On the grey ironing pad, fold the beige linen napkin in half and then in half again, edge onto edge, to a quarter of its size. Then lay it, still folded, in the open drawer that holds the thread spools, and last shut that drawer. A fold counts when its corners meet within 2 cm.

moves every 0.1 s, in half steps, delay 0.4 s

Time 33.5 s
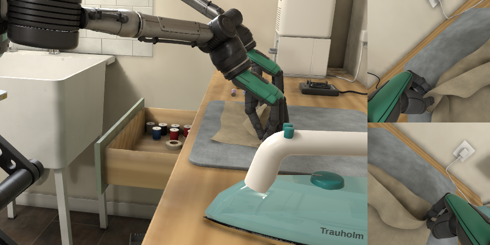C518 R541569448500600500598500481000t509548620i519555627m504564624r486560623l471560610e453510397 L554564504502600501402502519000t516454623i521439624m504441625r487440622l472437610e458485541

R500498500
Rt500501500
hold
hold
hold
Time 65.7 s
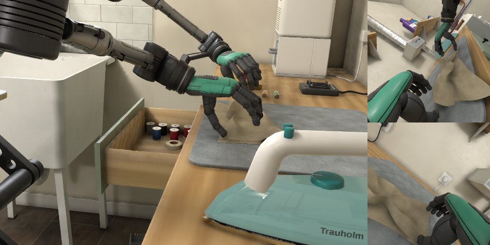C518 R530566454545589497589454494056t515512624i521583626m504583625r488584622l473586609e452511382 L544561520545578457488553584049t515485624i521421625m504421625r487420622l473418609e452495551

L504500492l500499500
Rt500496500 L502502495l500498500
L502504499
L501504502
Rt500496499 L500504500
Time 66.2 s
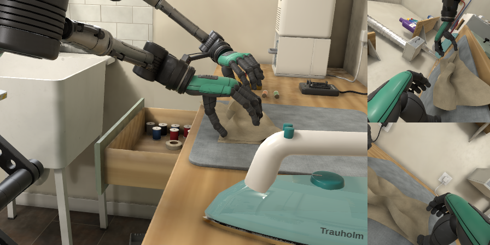C518 R530566454545589497589455494055t515512625i521583626m504583625r488584622l473586609e452510382 L544561517545578457488553584064t515493624i521414625m504414625r487413622l473413609e452494551

L500504500
Rt500495500 L500506500
hold
L500504500
L500506500
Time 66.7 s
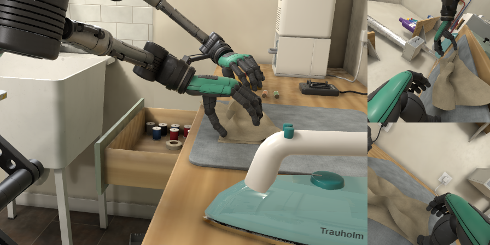C518 R530566454545589497589455494056t515512624i521583626m504583625r488584622l473586609e452510382 L544562517545578457488553584064t515493624i521414625m504414625r487413622l473411609e453494550

Rt500495500
L502498499
L502498499
hold
hold
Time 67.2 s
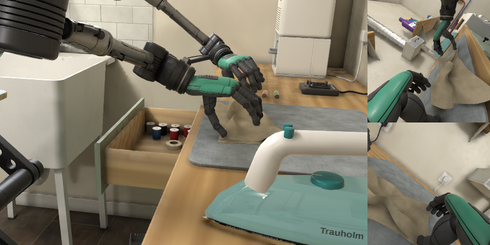C518 R530566454545589497589454494056t515511624i521583626m504583625r488584622l473586609e452511382 L544563517545578457488553584063t515492624i521414625m504414625r487413622l473411609e455494548

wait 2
L498498490
L497498482
Rt500494500 L497496475
L499498475
L499498475
L499500475
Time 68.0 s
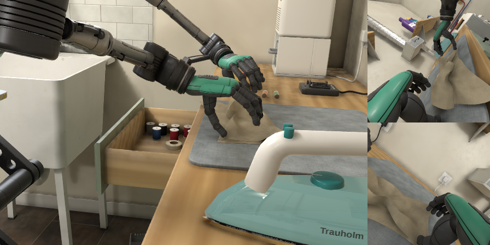C518 R530566454545589497589454494057t515511624i521583626m504583625r488584622l473586609e452511382 L544563517545578457488553584064t515492624i521414625m504414625r487413622l473411609e455493547

L498500477
Rt500494499 L499500479
L498498484
L499498485
L499500492
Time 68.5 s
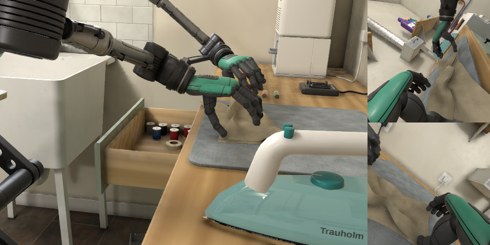C518 R530566454545589497589454494057t515511624i521583626m504583625r488584622l473586609e452510382 L544562510545578457488553584064t515493624i521414625m504414625r487413622l473411609e455491547

hold
Rt499495501
hold
Lt500496500i500504500m500503500r500503500l500501500
Lt500494500i500506500m500505500r500505500l500503500
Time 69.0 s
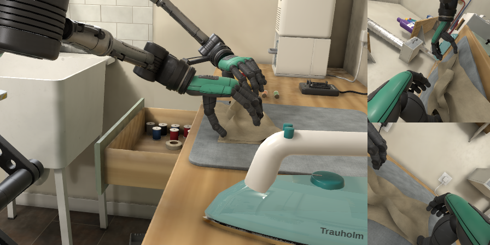C518 R530566454545589497589454494057t515510624i521583626m504583625r488584622l473586609e452511382 L544562506545578457488553584064t515493624i521414625m504414625r487413622l473411609e455490547

L497498499t500494500i500506500m500505500r500505500l500504500
Lt500495500i500506500m500505500r500505500l500504500
L496498500t500496500i500505500m500505500r500505500l500504500
L496500500t500496500i500505500m500505500r500505500l500504500
L496500500t500496500i500504500m500505500r500505500l500504500
Lt500496500i500504500m500505500r500505500l500504500
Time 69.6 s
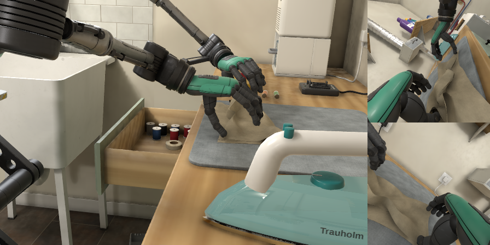C518 R530566454545589497589454494057t515511624i521583626m504583625r488584622l473586609e452510382 L543562506545578457488553584053t515487624i521420625m504419625r487418622l473415609e455490547

Rt500495500 L497500499t500497500i500504500m500505500r500505500l500504500
L496500500t500496500i500504500m500505500r500505500l500504500
Li500504500m500505500r500505500l500504500
R500504500 L498498501t500496500i500504500m500505500r500506500l500504500
Lt500496500i500504500m500505500r500506500l500504500
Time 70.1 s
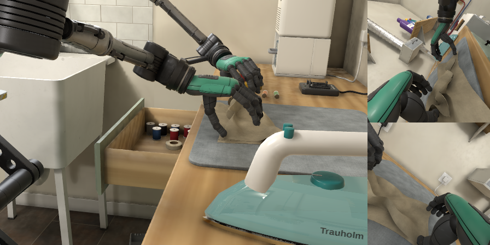C518 R530566454545589497589454494057t515511625i521583626m504583625r488584622l473586609e452510382 L542562506545578457488553584039t515481624i521427625m504427625r487427622l473422609e454489548

Lt500496500i500504500m500505500r500506500l500504500
Lt500496500i500504500m500505500r500506500l500504500
Lt500496500i500504500m500505500r500506500l500505500
Lt500496500i500504500m500505500r500506500l500505500
Lt500496500i500504500m500505500r500506500l500505500
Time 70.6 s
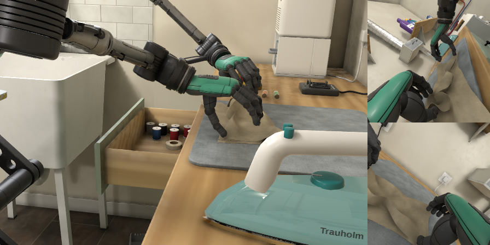C518 R530566454545589497589455494057t515511625i521583626m504583625r488584622l473586609e452510382 L541562506545578457488553584027t515476624i521433625m504435625r487435622l473428609e453488548

Lt500495500i500504500m500505500r500506500l500505500
Lt500495500i500504500m500505500r500506500l500505500
Lt500495500i500505500m500505500r500506499l500505500
Lt500495500i500505500m500505500r500505499l500505500
Lt500495500i500505500m500506500l500505500
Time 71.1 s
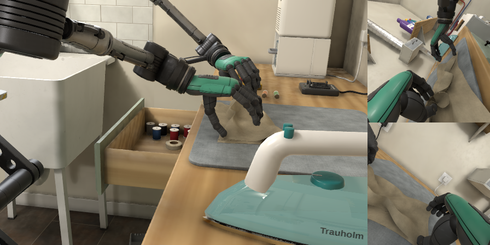C518 R530566454545589497589454494057t515511625i521583626m504583625r488584622l473586609e452510382 L541562506545578457488553584014t515470624i521440625m504443625r487445622l473436609e453488548

Lt500495500i500505500m500506500l500506500
Rt501495499 Lt500494500i500506500l500506500
Lt500493500i500506499m500503499l500506500
Lt500491499i500506498
Lt501487496i499507498m500504498
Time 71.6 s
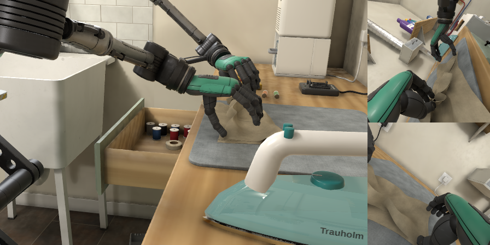C518 R530566454545589497589454494057t515511625i521583626m504583625r488584622l473586609e452510382 L541562506545578457488553584001t515464625i521446626m504450626r487452621l472444610e453488548

Lt503472488i498516494m501509495
Rt500496501 Lt505459477i497524488m502513492
R500504500 Lt506455474i496525488m502513492
Lt507458475
hold
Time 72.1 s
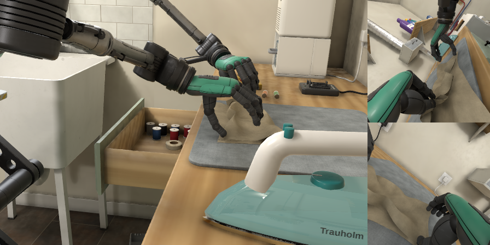C518 R530566454545589497589454494058t515510624i521583626m504583625r488584622l473586609e452511382 L541562506545578457488553584000t515462626i522449626m504451627r487453621l472451610e453488548

R500506500
hold
L503496501
R500504500 L505484507
L505470513
L507464519500498500500
L511462517501494502500
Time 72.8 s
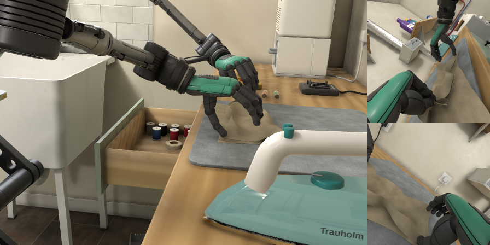C518 R530566454545589497589454494057t515510624i521583626m504583625r488584622l473586609e452510382 L541562506545578457488553584000t512457624i522451625m502452626r487453621l472451610e453488548

L513464518502488506500
L517466517505482507500
L518470515505480509500
L515476511503482507500
Rt500496500 L509486507501490504500
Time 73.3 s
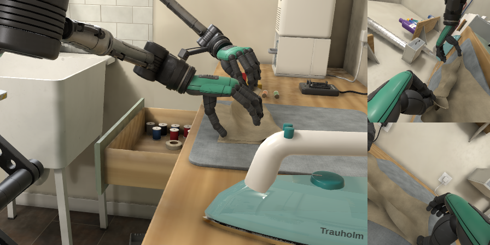C518 R530566454545589497589455494057t515510624i521583626m504583625r488584622l473586609e452510382 L543555509545579458486553584000t512456624i522452625m502452626r487453621l472451610e452485549

hold
hold
hold
hold
Rt501497500
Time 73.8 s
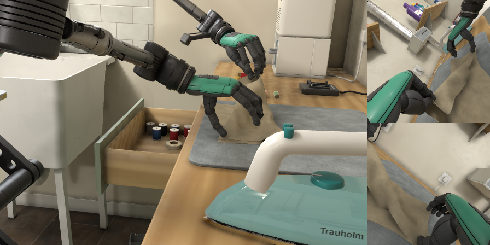C518 R530566454545589497589454494057t515510624i521583626m504583625r488584622l473586609e452510382 L546548513546582467471549582000t512454623i522452625m502452626r487453621l472451610e449479550

hold
hold
hold
hold
L500500500
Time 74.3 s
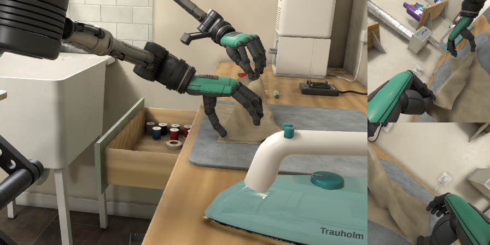C518 R530566454545589497589454494057t515510624i521583626m504583625r488584622l473586609e452510382 L547548513546582467471549582000t512454623i522452625m502452626r487453621l472451610e449479550

hold
L498500501
L487496511497504503500
Rt500497500 L472494523496510506500
L463492533495514508500
L460494534493514509500t509464478
L456496530493514509500
L453500524494512507500
L451504518494512507500
L450508515494510507500
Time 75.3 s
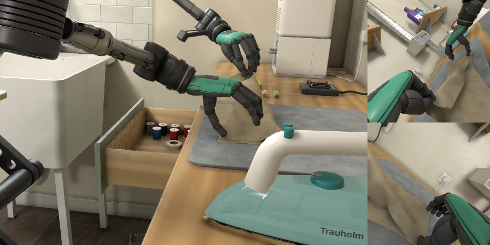C518 R530566454545589497589455494057t515511624i521583626m504583625r488584622l473586609e452510382 L541547517542583462474550583000t512454623i522452625m502451626r487453621l472451610e447478551

L449510511496510506500
L450512510495510504500
R499506498t499497500 L459522509497508503500
L470534511497506503500
R499504498 L483538511499504503500
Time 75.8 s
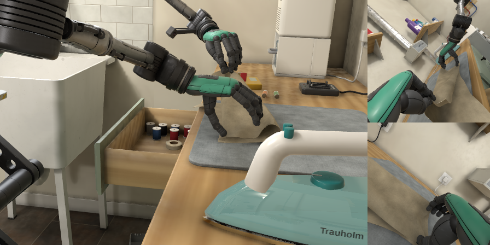C518 R530566454545589497589455494057t516511624i521583626m504583625r488584622l473586609e452510382 L529548522532583454480553582000t511453623i521453625m502451627r487453621l472451610e443478556

Rt498496500 L495536510
R502504499 L500522504
hold
R501504497499500498500t497496500
hold
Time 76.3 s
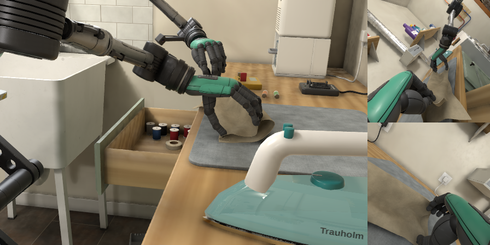C518 R529566454545589497589455494056t516511624i521583626m504583625r488584622l473586609e452511382 L519554525527582450484555582000t511453623i521453625m502450627r487453621l472451610e440481560

hold
hold
L499508503493500503500
L498516505484498504500
L498522507481496505500
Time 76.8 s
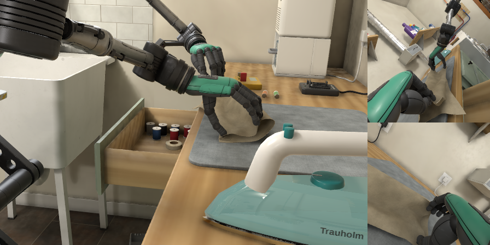C518 R530566454546589497589454494057t516511624i521583626m504583625r488584622l473586609e452511382 L519557525527582450484555582000t511453623i521453625m502450627r487453621l472451610e441483560

L498522507482498504500
Rt497496500 L500522504488498502500
L501522502
L503520501498500501500
Rt496497500 L505518502
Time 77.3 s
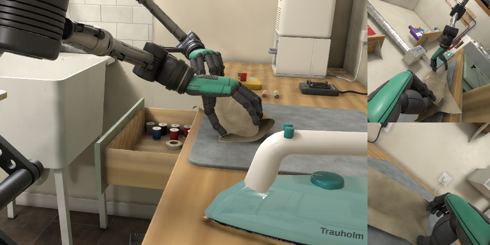C518 R530566454546589497589454494057t516511624i521583626m504583625r488584622l473586609e452511382 L519561526525578442481563576000t511453623i521453625m502450627r487453621l472451610e442488560

L503512501
hold
hold
Rt496496499
Lt509466479
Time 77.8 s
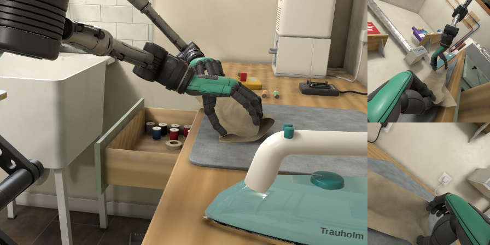C518 R530566454546589497589454494057t515511624i521583626m504583625r488584622l473586609e452511382 L519565526524575439481566573000t511453623i521453625m502450627r487453621l472451610e445494559

L502498499t507478488i498512494m503508495r500495501l499495500
L503496497t504504499i500493500m502493498r499485501l499486501
L503494497t504521502i500481501m501487498r500482501l500479500
Rt496497500 L501494497t504525502i499480501m501486499r500483500l501485500
Rt497497500 L499494498t503521501i499482499m501486499r501491499l501493499
L498496501t500508501i500493500m501492500r501495499l501496499
R499498498t498497501 L496496508t500501500m501497500
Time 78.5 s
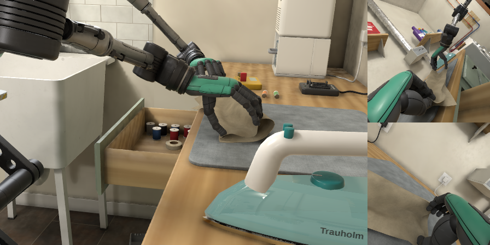C518 R530566454546589497589454494057t515510624i521583626m504583625r488584622l473586609e452511382 L520566526524575439481566573000t511455622i522448625m503444626r487443622l471441610e445494558

R499492498 L496494517i500501500
R499478496t499498501 L494492524i500501500m500501500
R496464495t501500500 L492490531
R487450488t502502500 L490484536
R480440480t502502500 L489476538502498499500
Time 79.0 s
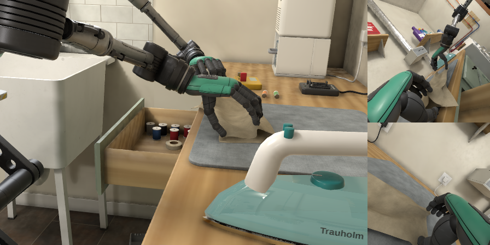C518 R530566454546589497589454494057t513510624i521583626m504583625r488584622l473586609e452511382 L519565526524575439481566573034t515478624i521429625m504429625r488430621l472429609e444493559

R473436467e491444459 L487464535508494499500e470464518
R468436461e487440454 L488450526515490501500
R470446460e483452455 L491442516520488501500
R473462463 L492444507518488502500
R485478478 L497462503511492502500
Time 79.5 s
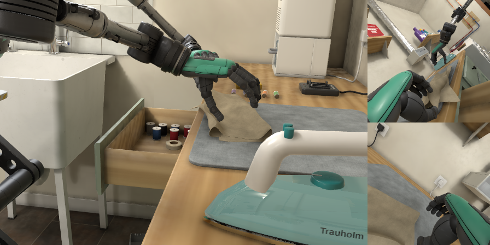C518 R527555451546589497588454494058t514510625i521583626m504583625r488584622l473586609e451505377 L517560536525576440480565573032t516477624i521430625m504430625r488429621l473428609e441492561

hold
L503500501
hold
hold
hold
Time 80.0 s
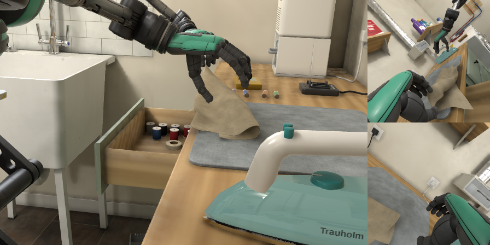C518 R520545442546589497588454494058t514510625i521583626m504583625r488584622l473586609e447495367 L515549540530583453472554579032t516477624i521430625m504430625r488429621l473428609e431478565

L497496499
R499498498
hold
hold
hold
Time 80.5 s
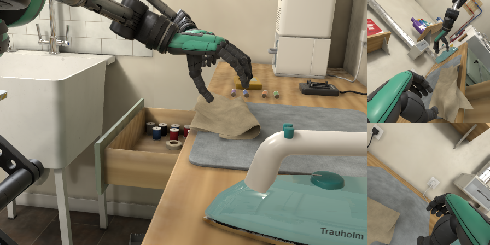C518 R521545443546589497589454494058t514510625i521583626m504583625r488584622l473586609e448495367 L515549540530583453472554579032t516477624i521430625m504430625r488429621l473428609e431478565

R506506515500496500500t501494500i500507500m500507500r500507500l500503500 L509500478501492502500t499506500i500494500m500494500r500494500l500493500
R512514532500490500500t501493500i500508500m500508500r500508500l500504500 L518502457501484504500t499512500i500488500m500488500r500488500l500488500
R516520543500488500500 L524504444501480504500t500516500i500484500m500484500r500485500l500484500
R518520547500488500500l500502499 L527504441500478506500t500515500i500486500m500485500r500486500l501489500
R518520549500486500500l500503499 L527504436500476506500
R520520548500486500500 L525504437502476506500l500497499
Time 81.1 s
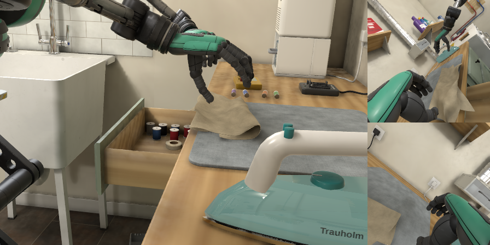C518 R521545443546589497589454495061t515509625i521585626m504585625r488585622l472587609e448495367 L516549538530583454470554578034t515478624i521428626m504429625r488428621l473426609e431477565

R520522548500486500500l500501500 L525504437502476506500
R518520547502488499500 L526502439500476506500r500499500
R517520545502488499500 L527504441500476504500
R517520540500488500500 L526504445501476504500
R515526533499490498500l500501500 L523510453501478504500
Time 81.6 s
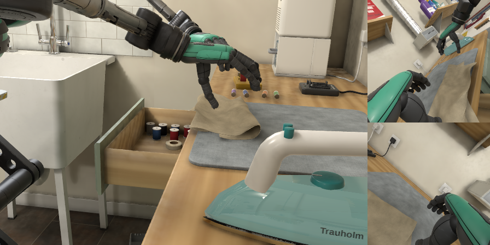C518 R526550456546589502589454505072t515503625i521591626m504591625r488591622l472593608e451498376 L523550523534585461453552571072t515497624i521410626m504410625r488410621l473409609e431474563

R513528523501494497500 L519516461501482504500
R509532514502496499500 L516524475501490502500
R508532505500498500500 L512530487500496500500
R506528500 L507532497
R504524499 L505528502
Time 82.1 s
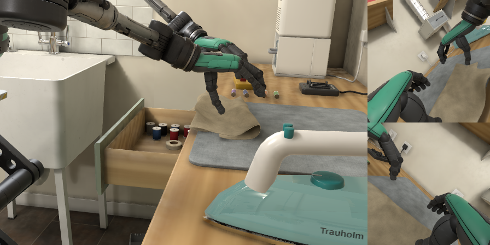C518 R531556467545589507588454515072t515503625i521591626m504591625r488591622l472592608e453502385 L530552509537587468436549560073t515497624i521410626m504409625r488409621l472408608e433477563

R502518499 L505520502
R502512499 L504516500
R500508500
hold
L500500500
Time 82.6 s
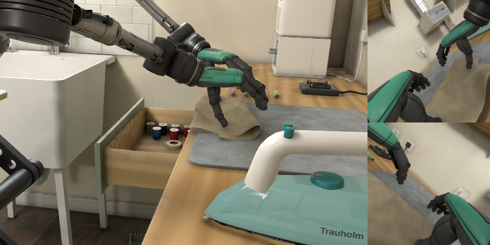C518 R533564468545589508587454516073t515503625i521591626m504591625r488591622l472592608e453507388 L533560505537588470433548557073t515497624i521410626m504409625r488409621l472408608e436484564

hold
Rt500499499
R501502497
L500500500
hold
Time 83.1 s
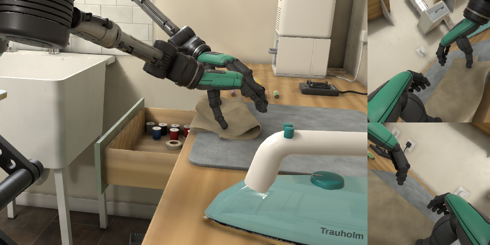C518 R533565468545589508587454516072t515504625i521591626m504591625r488591622l473592608e453508388 L533561505538588470433548557073t515497624i521410626m504409625r488409621l472408608e437486564

R500502500 L500502500
hold
R502502499t499499500 L499502498
R507502495 L497500493
R514502491 L494502489
R519504489t499499501 L493502488
R519502489 L493502488
R519504489 L495500487
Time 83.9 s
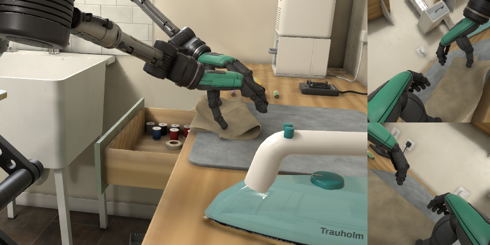C518 R533566468545589508587454516072t515503624i521591626m504591625r488591622l473592608e453508388 L533562505538588470433548557073t515497624i521410626m504409625r488409621l472408608e437486564

R521504488 L495502487
R521504488 L494502485
R522504485t497502500 L495502487
R521504488 L495502487
R522502490 L494502485
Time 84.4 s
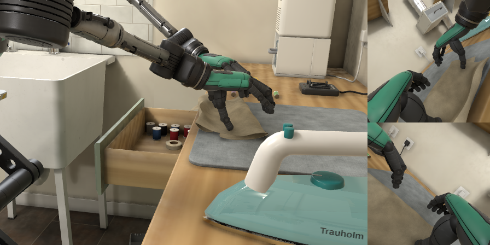C518 R537565466545589508588454516074t516501625i521591626m504591625r488591622l473592608e453508388 L532562502537588470433548557073t515497624i521410626m504409625r488409621l472408608e436488565

R521502492 L494502485
R520502490 L495500487
R520502490t498501499 L495502487502498499500
R518502491 L497502486
R513502495
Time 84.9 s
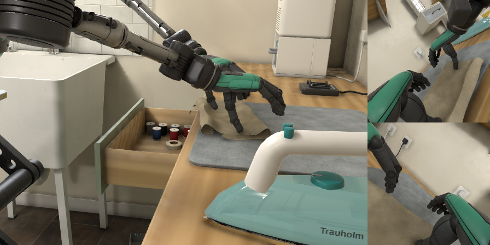C518 R542565464545589508588455516073t515502625i521591626m504591625r488591622l473592608e453508389 L530563498537588470433548557073t515497624i521410626m504409625r488409621l472408608e435492566

Rt499500500
L500500500
hold
Lt501500501
Rt501500500 L500500500
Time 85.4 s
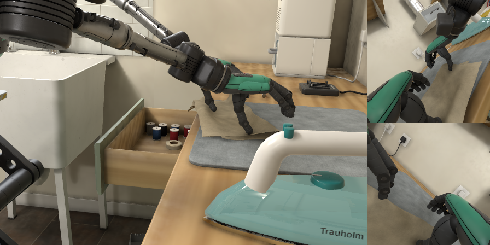C518 R546565462545589508588454516072t514503624i521591626m504591625r488591622l473592608e453508390 L529564495537588471433547557072t514497624i521410626m504409625r488409621l472408608e433497568

Lt501501500
hold
hold
Rt501500501 Lt501501500
L500494500t501497500i500504500m500504500r500505500l500503501
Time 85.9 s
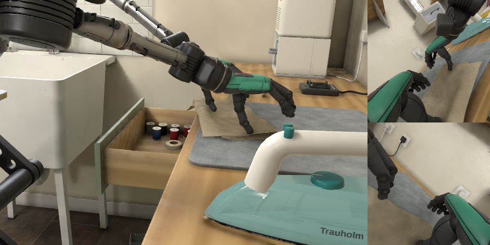C518 R546565462545589508587454516072t514503624i521591626m504591625r488591622l473592608e453508390 L529564495538588471433548557072t515497625i521410626m504409625r488409621l472408608e433498568

L500476500t500496500m500505500l500504501
L501464502497502499500t500499500i500499500m500501500r500505500l500504501
L501462515497506499500t500491500i500504500m500502500r500505500l500505500
L500466528500510500500t500499500i500501500r500501500l500501500
Rt501499500 L501470538502512499500t500493500i500503500m500503500r500502500l500502500
R500502500 L502478557504518499500t500502500i500500499m500501500r500498500l500498500
Rt501499499 L502482578503524497500i500500499l500498500
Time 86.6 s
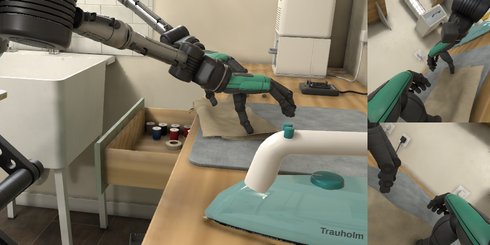C518 R546565462545589508587454516072t514503625i521591626m504591625r488591622l473592608e453508390 L529559496538587469434549557067t515494624i521412626m504413625r488414621l473412609e433493568

L501482589503526497500i500499500
L502484591504528499500
Rt501499500 L501484589506528498500
L502484585505526496500
L501486577503524497500
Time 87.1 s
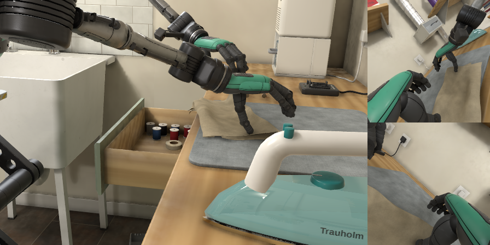C518 R546565462545589508587454516072t515503624i521591626m504591625r488591622l473592608e453508390 L529551511536587466445549567061t515491625i521415625m504415625r488414621l472412609e435474561

L501490570501522497500
L501490559501518497500
L501492549503514497500
L502494527502508499500
L502498510
